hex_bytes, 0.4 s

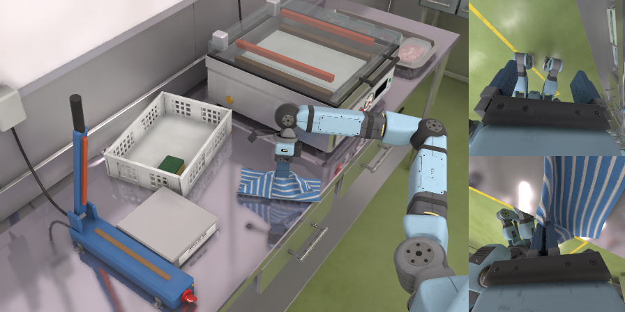R 154 1103 1178, -4 94 -33, 14 33 93, 3. L -30 1041 435, 0 100 0, -15 0 99, 94. Camera 2071, 1 66 75, 100 -1 0

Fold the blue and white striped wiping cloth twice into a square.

80F91781283B7FD804FB28007FF800800800800000
